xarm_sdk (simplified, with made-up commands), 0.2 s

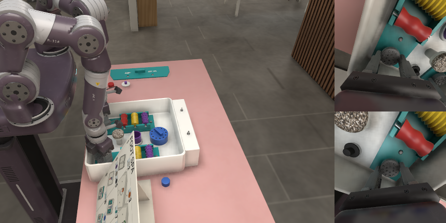R 226 -160 825, 0 0 -100, 71 -70 0, 51. L 220 43 831, 0 0 -100, 34 -94 0, 50. Base. Camera 380 -839 1637, 10 75 -66, 99 -13 0
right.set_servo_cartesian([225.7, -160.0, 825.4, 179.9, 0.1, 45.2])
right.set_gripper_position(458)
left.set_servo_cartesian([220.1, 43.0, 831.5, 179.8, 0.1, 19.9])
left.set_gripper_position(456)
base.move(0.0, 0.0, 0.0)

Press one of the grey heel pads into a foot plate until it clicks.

right.set_servo_cartesian([225.7, -159.2, 823.8, 179.9, 0.1, 45.2])
right.set_gripper_position(368)
left.set_servo_cartesian([220.2, 43.0, 831.5, 179.8, 0.0, 19.9])
left.set_gripper_position(365)
base.move(0.1, 0.1, 0.0)
